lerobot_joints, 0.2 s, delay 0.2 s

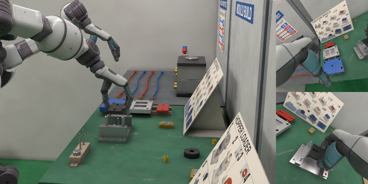R joints 10 134 31 125 80 -56 86, 704 -252 925, -1 0 -100, 97 -25 -1, 50, tips 22 23 153, 30 93 154, 6 94 155. L joints 150 40 -77 120 80 -98 78, 659 50 1074, 0 0 -100, -100 0 0, 119, tips 21 14 152, 30 -130 154, 6 -130 154. Torso joints 223. Camera 598 -1798 1381, 12 96 -25, 99 -13 -1
{"right_j1.pos": 10.4, "right_j2.pos": 134.5, "right_j3.pos": 31.1, "right_j4.pos": 124.6, "right_j5.pos": 79.6, "right_j6.pos": -55.8, "right_j7.pos": 86.3, "right_grip.pos": 42, "right_thumb_x.pos": 21.6, "right_thumb_y.pos": 22.7, "right_thumb_z.pos": 153.1, "right_index_x.pos": 30.3, "right_index_y.pos": 92.8, "right_index_z.pos": 154.4, "right_middle_x.pos": 5.7, "right_middle_y.pos": 93.7, "right_middle_z.pos": 154.5, "left_j1.pos": 149.9, "left_j2.pos": 40.0, "left_j3.pos": -77.1, "left_j4.pos": 119.7, "left_j5.pos": 80.4, "left_j6.pos": -98.1, "left_j7.pos": 77.6, "left_grip.pos": 100, "left_thumb_x.pos": 21.5, "left_thumb_y.pos": 13.6, "left_thumb_z.pos": 151.9, "left_index_x.pos": 29.9, "left_index_y.pos": -129.6, "left_index_z.pos": 153.6, "left_middle_x.pos": 5.8, "left_middle_y.pos": -130.2, "left_middle_z.pos": 154.5, "t1.pos": 222.7}

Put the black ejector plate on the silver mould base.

{"right_j1.pos": 7.2, "right_j2.pos": 134.4, "right_j3.pos": 29.9, "right_j4.pos": 126.1, "right_j5.pos": 73.8, "right_j6.pos": -54.3, "right_j7.pos": 90.9, "right_grip.pos": 30, "right_thumb_x.pos": 23.6, "right_thumb_y.pos": 48.7, "right_thumb_z.pos": 147.2, "right_index_x.pos": 29.9, "right_index_y.pos": 75.0, "right_index_z.pos": 150.8, "right_middle_x.pos": 5.8, "right_middle_y.pos": 85.4, "right_middle_z.pos": 152.4, "left_j1.pos": 149.9, "left_j2.pos": 40.0, "left_j3.pos": -77.0, "left_j4.pos": 119.8, "left_j5.pos": 80.4, "left_j6.pos": -98.1, "left_j7.pos": 77.7, "left_grip.pos": 100, "left_thumb_x.pos": 21.5, "left_thumb_y.pos": 13.6, "left_thumb_z.pos": 151.9, "left_index_x.pos": 29.9, "left_index_y.pos": -129.6, "left_index_z.pos": 153.6, "left_middle_x.pos": 5.8, "left_middle_y.pos": -130.2, "left_middle_z.pos": 154.5, "t1.pos": 222.9}
